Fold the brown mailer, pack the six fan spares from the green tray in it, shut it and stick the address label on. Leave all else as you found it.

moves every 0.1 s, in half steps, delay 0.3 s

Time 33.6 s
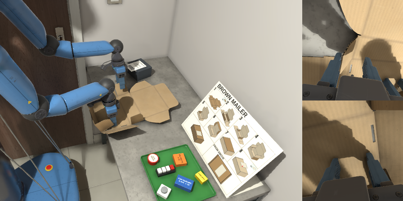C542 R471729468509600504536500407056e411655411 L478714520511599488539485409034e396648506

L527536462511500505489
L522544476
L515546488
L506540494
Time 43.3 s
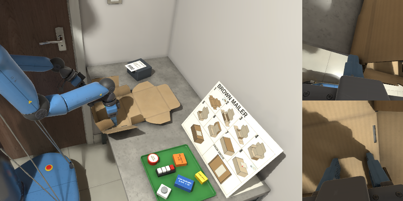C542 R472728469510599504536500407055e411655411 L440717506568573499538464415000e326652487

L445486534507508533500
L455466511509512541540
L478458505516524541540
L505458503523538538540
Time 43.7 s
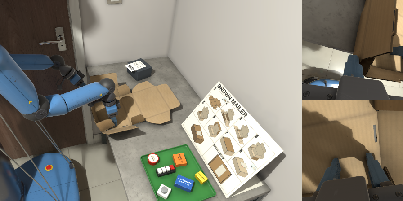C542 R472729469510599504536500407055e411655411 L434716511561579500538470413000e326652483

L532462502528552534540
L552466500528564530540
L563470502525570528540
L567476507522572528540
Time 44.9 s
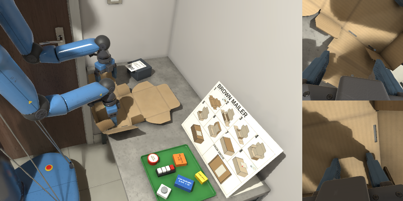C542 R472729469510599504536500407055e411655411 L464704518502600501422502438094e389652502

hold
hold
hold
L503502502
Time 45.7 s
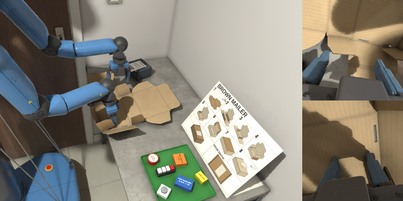C542 R472729469510599504536500407055e411655411 L473706521495600498408495460094e399647504

L490506494499502502500
L479492491498500503500
L472486489497500508500
L467486488495500511500
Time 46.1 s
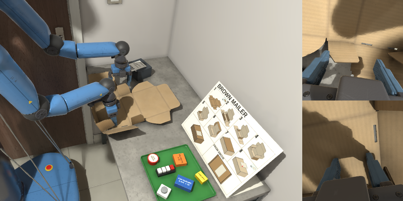C542 R472729469510599504536500407055e411655411 L475712520495600499407495464094e400646504

L464488486496500509500
L462494485
L462502485499500502500
L462508485500500496500
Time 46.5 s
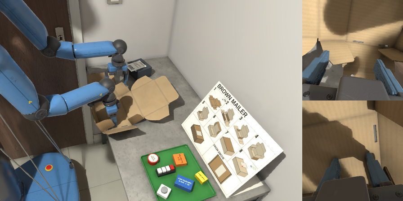C542 R472729469510599504536500407055e411655411 L468708518490599496407490464094e395649503

L465516485504500491500
L469520485506500487500
L480522487504500491482
L492520490
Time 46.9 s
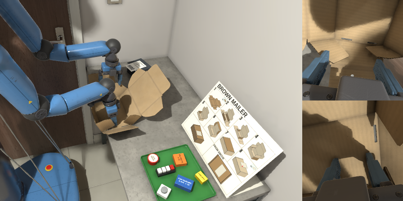C542 R472729469510599504536500407055e411655411 L460708515494600498407493464094e384653500

L500520493499500502464
L500524493
L500530493498500503460
L500530496498500503463
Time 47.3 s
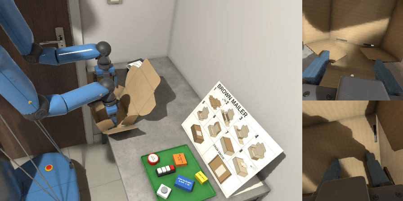C542 R472729469510599504536500407055e411655411 L457709512501600501407502464093e379655499

L500526496
L501520498
hold
hold
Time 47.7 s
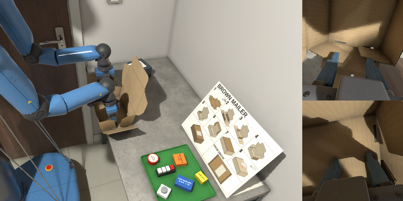C542 R472729469510599504536500407055e411655411 L457712511501600501407502463042e378655498

L504516498
L504518493498500503493
L505520492
L507524493
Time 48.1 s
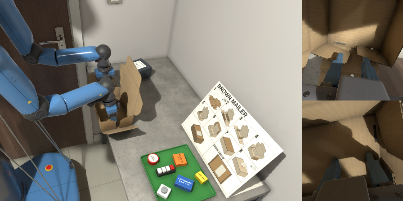C542 R472729469510599504536500407055e411655411 L457712511501600501407502463039e378655498

hold
hold
L504518500499502502500
hold
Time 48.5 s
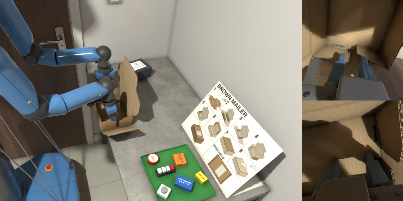C542 R472729469510599504536500407055e411655411 L458713509501600501407501463031e379655498

hold
hold
R502476494499500502495
R507428493
R516396498
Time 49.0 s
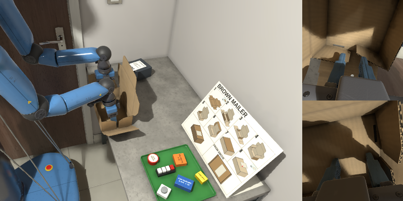C542 R472729469510599504536500407055e411655411 L458713509501600501407501463031e379655498

R514396493502500501474 L503518502
R523408475504500500500
R534426451508500503500
R542456427514502504500
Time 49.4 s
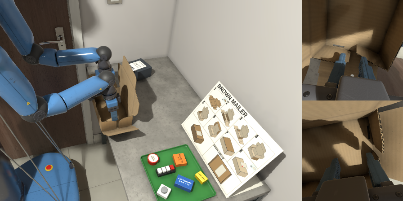C542 R473712467510599504536500407050e410655409 L458713509501600501407501463031e379655498

R546482413518502505500
R546494406519500503500
R548494407519500503500
R548494407519502503500
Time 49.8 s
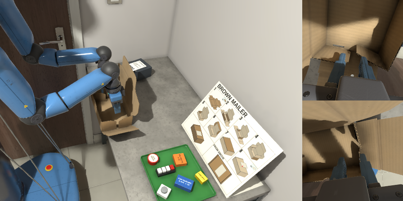C542 R480698455508599513536509407030e410656403 L458713509501600501407501463030e379655498

R547500409517502504500
R542526420514500504500
R534552436511500502500
R519564467
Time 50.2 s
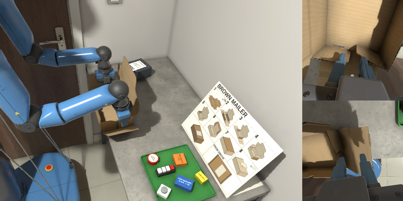C542 R490696433506596528535525410030e411656397 L458713509501600501407501463031e379655498

R506558499500500500510
R495526526
R487490542498500499524
R486472544
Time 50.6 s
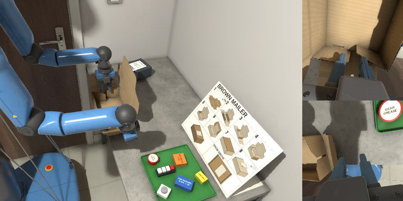C542 R495707422505593535534532412030e413656395 L458713509501600501407501463031e379655498

R488470537500500500512
R491472537
R489476540501500503508
R488482545
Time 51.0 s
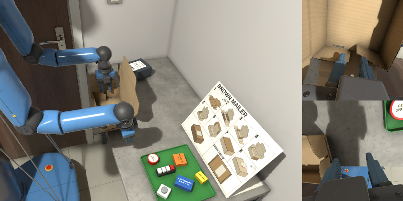C542 R492704430506594535535531411061e410656397 L458713509501600501407501463030e379655498

R486486551500500500500
R482492562498502496500
R477498569495502492500
R477514569
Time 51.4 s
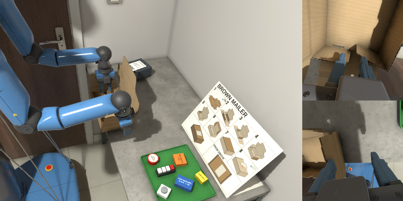C542 R488699439505594535534531411074e409657398 L458713509501600501407501463030e379655498

R479528563499500502505
R483540553498498506500
R486550544497496508495
R489552540495496508500
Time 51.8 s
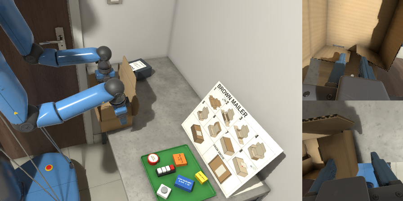C542 R483700453509594532535527410074e407657400 L458713509501600501407501463030e379655498

R490550538493498507486
R495548523486498503500
R501546506479498499489
R506544499477500495500
